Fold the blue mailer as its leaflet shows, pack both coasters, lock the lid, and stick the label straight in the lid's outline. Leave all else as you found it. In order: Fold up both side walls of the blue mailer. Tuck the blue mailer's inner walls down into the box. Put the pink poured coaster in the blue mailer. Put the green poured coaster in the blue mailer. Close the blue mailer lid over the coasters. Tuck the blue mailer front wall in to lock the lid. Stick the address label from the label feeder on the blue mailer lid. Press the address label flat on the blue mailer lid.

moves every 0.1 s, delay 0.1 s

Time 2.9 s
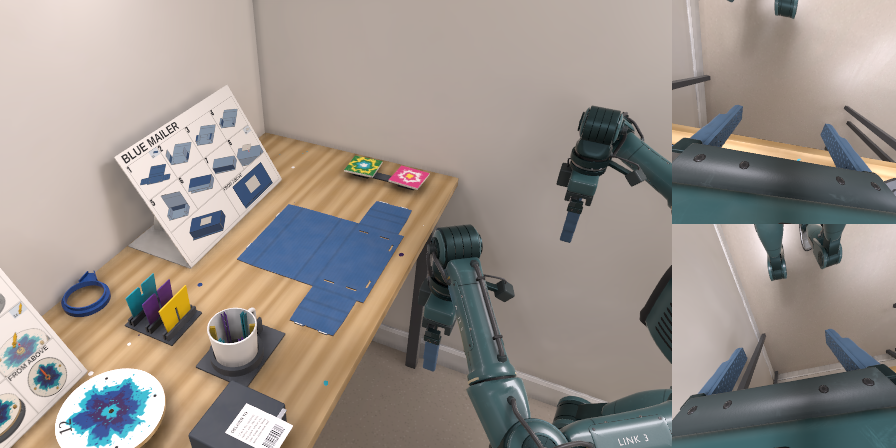C537 R620668472500600501455501411110e655648528 L547687409499600500456499410110e562664344

hold
R500498500 L500498500
R500494500e500494500 L500494500e500494500
R500488500e500488500 L500488500e500488500
R500483500e500482500 L500483500e500482500
R500478500e500479500 L500478500e500479500
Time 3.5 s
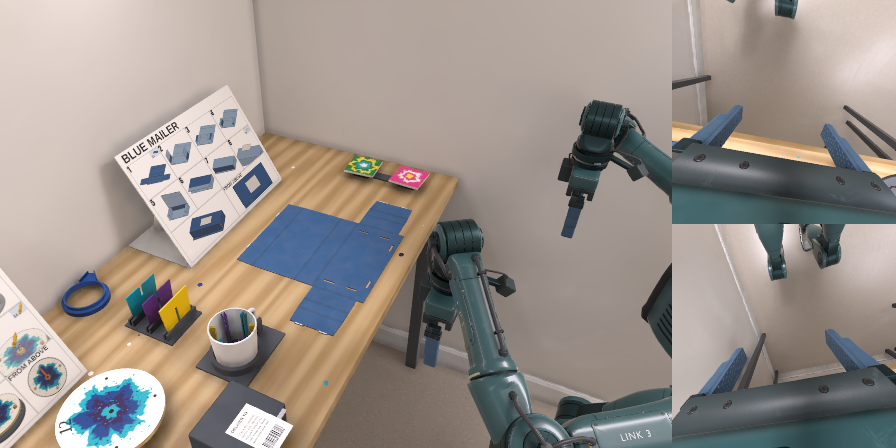C537 R620665472500600501455501411110e655646528 L547684409499600500456499410110e562662344

R500474500e499476499 L500474500e500476501
R500474500e499476499 L500474500e500476501
R500477500e500477500 L500477500e500477501
R500477500e500477500 L500477500e500478500
R500477500e500477500 L500477500e500477500
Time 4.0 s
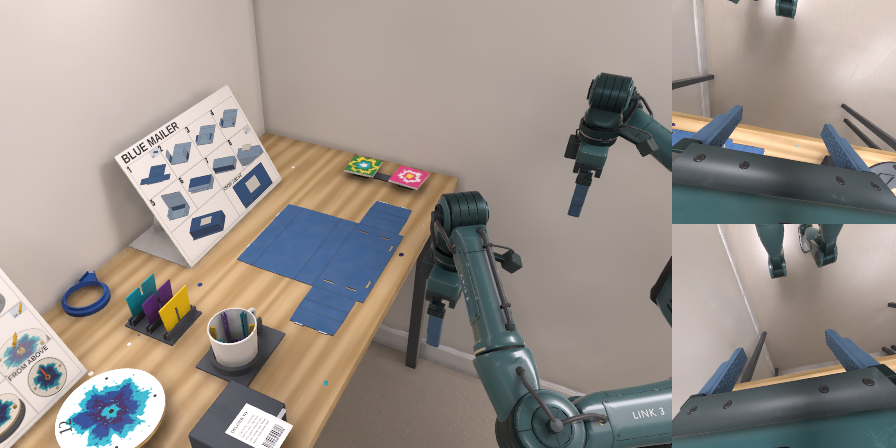C537 R620652472500600501455501411110e655634528 L547671409499600500456499410110e562650344

R500477500e500477500 L500477500e500477500
R500478500e500478500 L500478500e500477500
R500478500e500478500 L500478500e500478500
R500478500e500478500 L500478500e500478500
R500479500e500478500 L500479500e500478500
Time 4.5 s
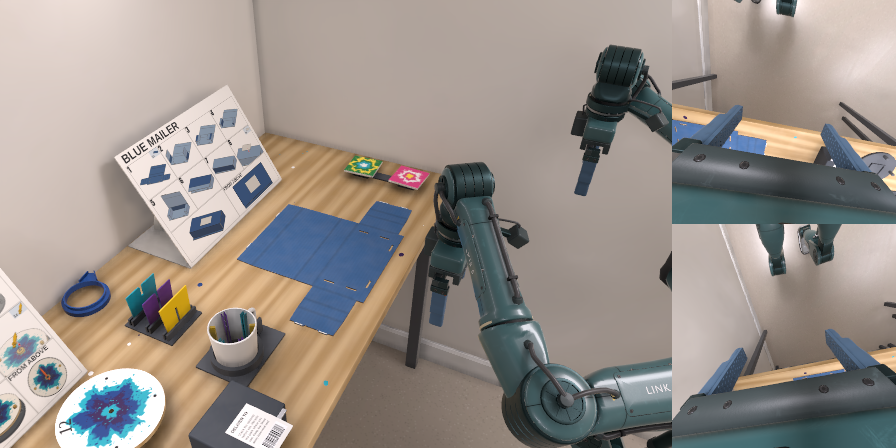C537 R620640472500600501455501411110e655622528 L547659409499600500456500410110e562638344

R500478500e500478500 L500478500e500478500
R500478500e500478500 L500478500e500478500
R500478500e500478500 L500478500e500478500
R500478500e500478500 L500478500e500478500
R500479500e500478500 L500479500e500478500
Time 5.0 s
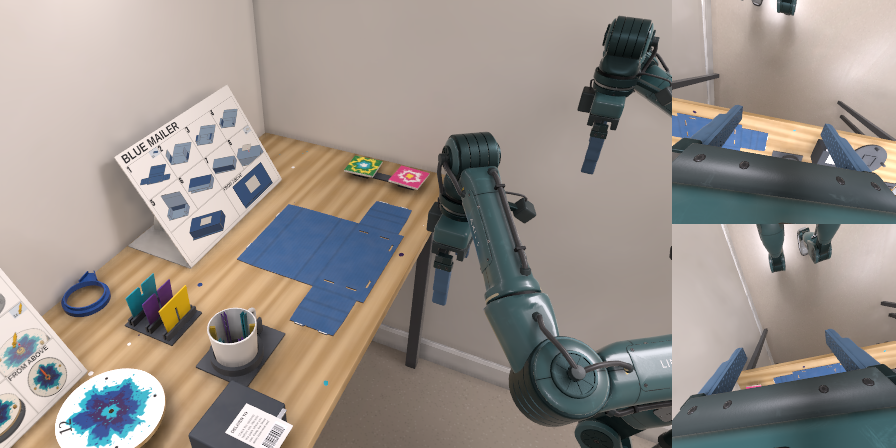C537 R620628472500600501455501411110e655610528 L547647409499600500456499410110e562626344

R500482500e501479501 L500482500e500479499
R500487500e501483501 L500487500e500483498
R500493500 L500493500
hold
hold
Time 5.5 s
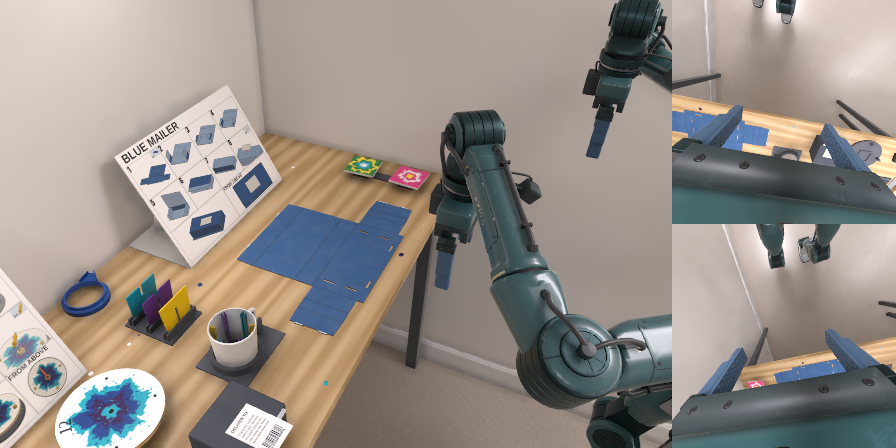C537 R620621472500600501455501411110e655601528 L547640409499600500456499410110e562617344

hold
hold
hold
B503500501
B510501505
B522503510
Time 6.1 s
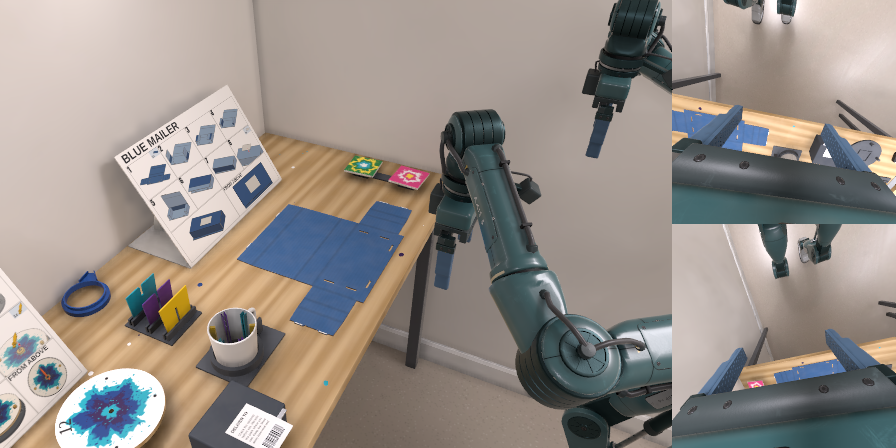C537 R619621472500600501455501411110e655601528 L546640409499600500456499410110e562617344

B534505515
B545506519
B553507523
B560509526
B564510528
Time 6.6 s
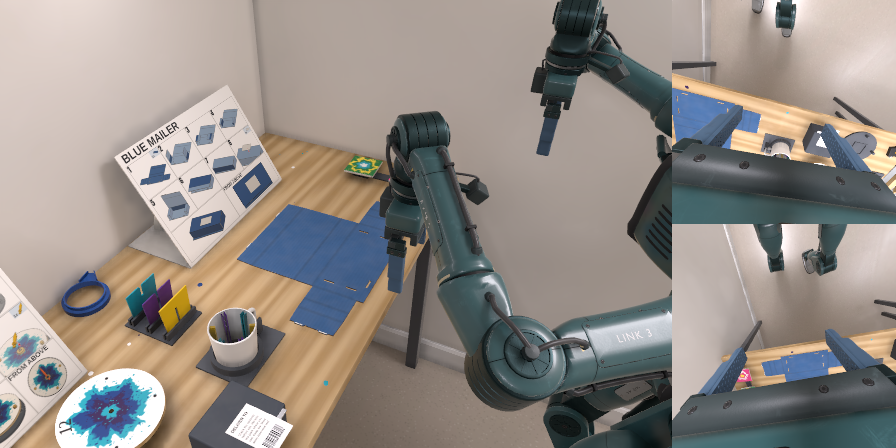C537 R594621475500600501461501408110e630601533 L526640408499600500462499408110e548617343

B567510529
B568510529
B566510529
B562509527
B556508525
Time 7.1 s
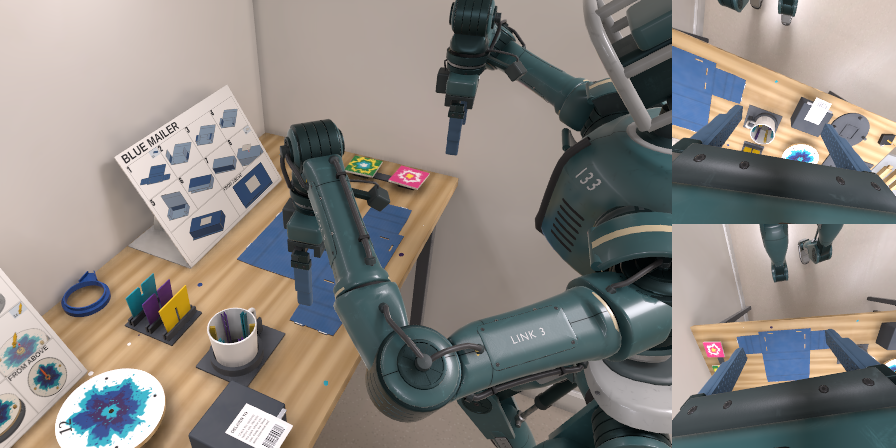C537 R553621476500600501471501404110e583601537 L492640402500600500472500404110e521617340

B549507521
B540505518
B529504513
B517502508
hold
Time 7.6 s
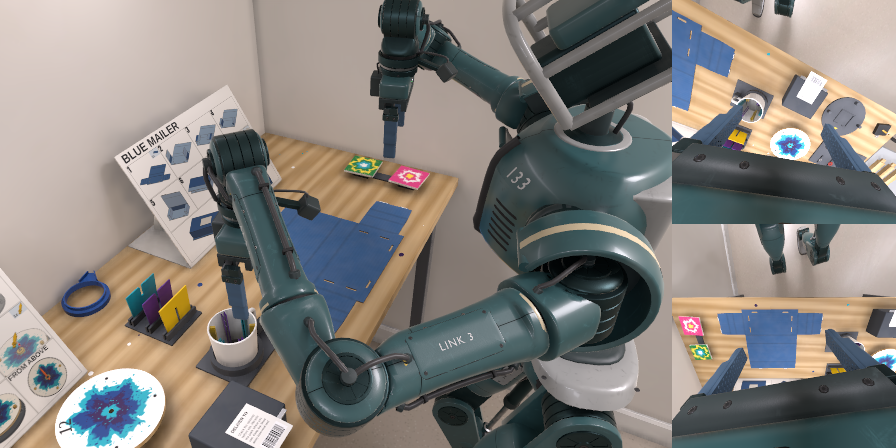C537 R527621474500600501478501403110e550601537 L471641396500600500478500402110e503617336

hold
hold
hold
hold
hold
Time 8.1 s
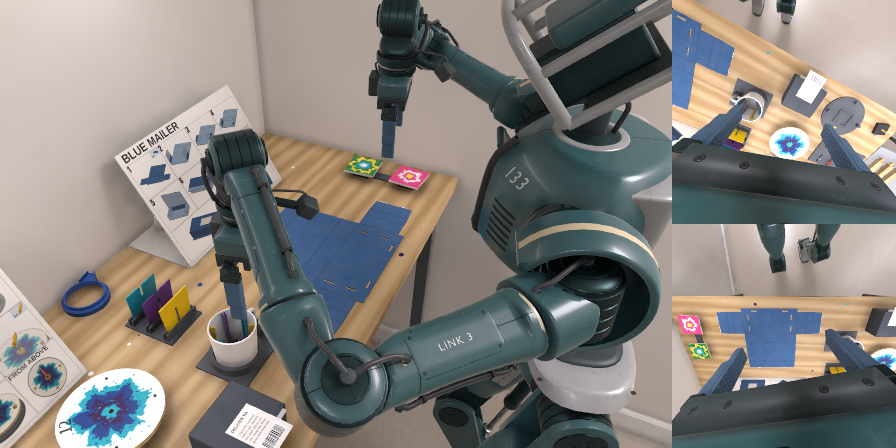C537 R527621474500600501478501402110e548601537 L471640396499600500478500402110e502617336

hold
R501511510500501500490e514499511 L504510511500501500490e499497502
R502523521500502500500e529500522 L509521523500503500500e498494505
R504531531499503500500e541502528 L513529534500504500500e496491510
R505535534499503501500e543509527 L515532538501504500500e495495515
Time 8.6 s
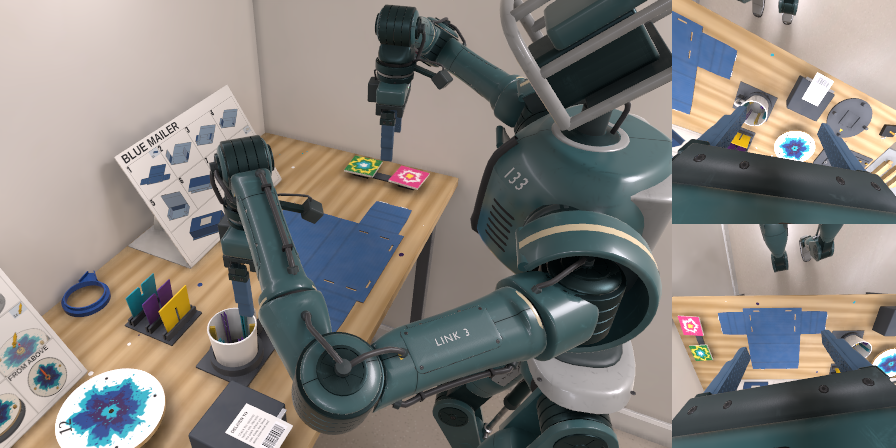C537 R528627480500600501476501403100e554601542 L474646402500600500476499403100e502616337

R505537535499503501500e542517524 L515535539501503499500e491505521
R504538535500503500500e539521520 L515535539501503499500e492513526
R504538536500503500500e539520516 L515535540501503500500e492516528
R504537536500502500500 L515535540501504500500e494518528
R504537535500502500500 L515535539501504500500e495517531
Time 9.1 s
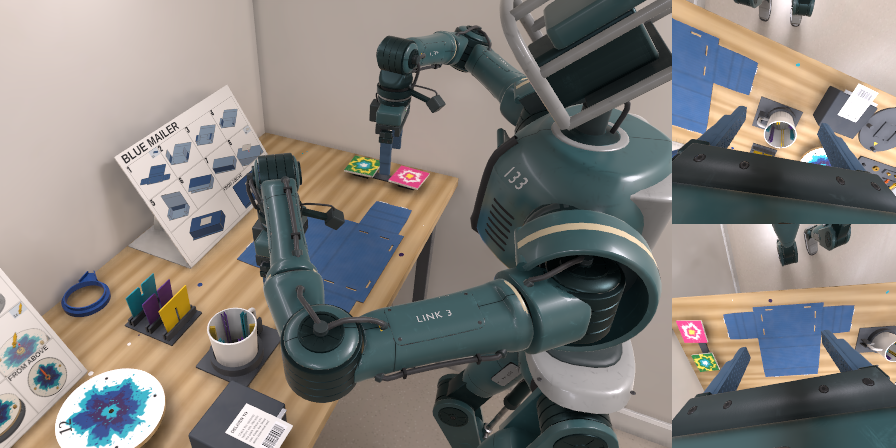C537 R530647498499600499471499404100e575609553 L481664423500600501470501405100e498619349

R504537535500503500500 L515535539501503500500
R504538535499503501500 L515536539501503500500
R504537536499503501500 L516535540501504500500
R505537536500503500500 L515536539501504500500
R504537535500503500500 L514538536501503500500
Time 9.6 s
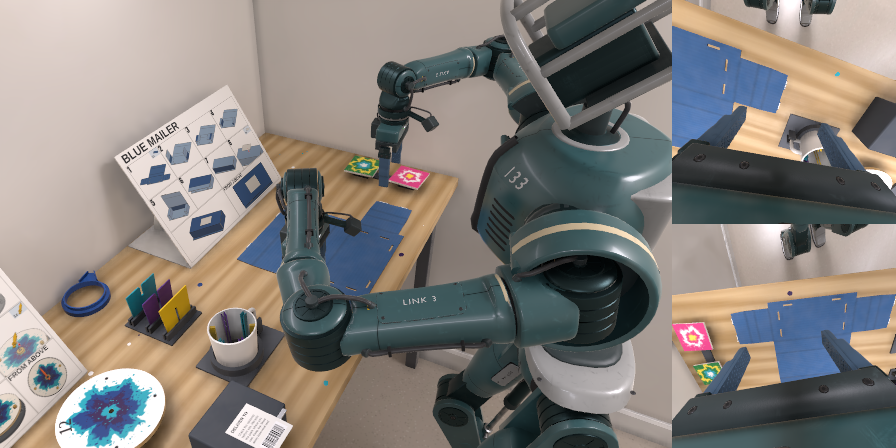C537 R532667517499600498466497406100e595616557 L489683444501600502463502407100e496628366

R504538535500503501500 L510543527501503500500
R504538535500503501500 L506547517501503500500
R504538534500503500500 L503542507501504500500
R504540531500503500500 L501531501501504500500
R504544524 L499516499
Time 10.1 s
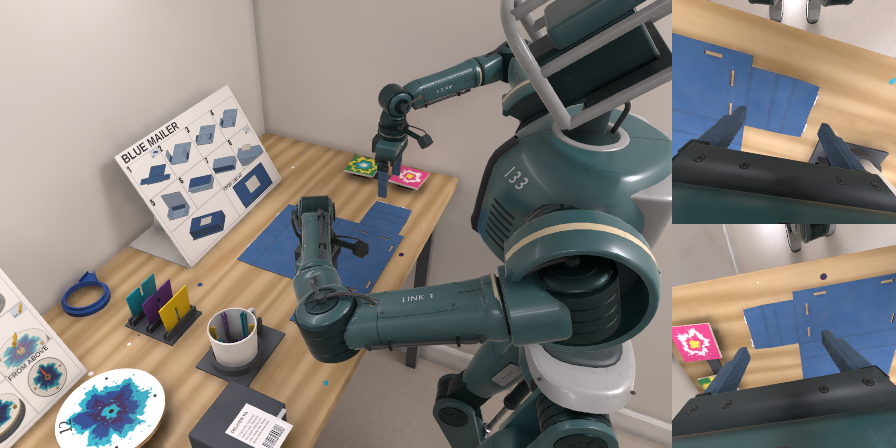C537 R534687535499600497461497408100e605618557 L493705454502600503458503410100e500640379

R503546515500502501500 L499505500
R501539507499503500500
R501529503500503500500 L500500500
R500515500500502501500
R500505499
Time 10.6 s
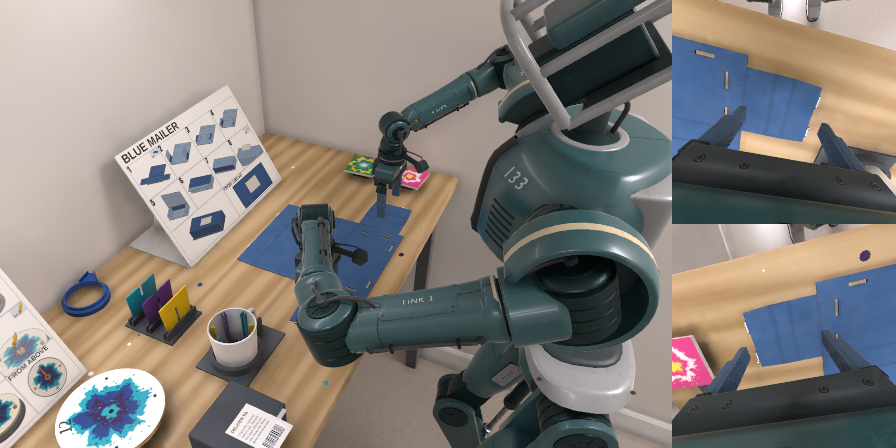C537 R535707541499600497457496410100e603621557 L493707454502600503456503410100e501642379

R500500500
hold
L500500500501500500500
R500498503499501500500
R500499505 L500502501502501499500
R500509505499501501500 L500511501
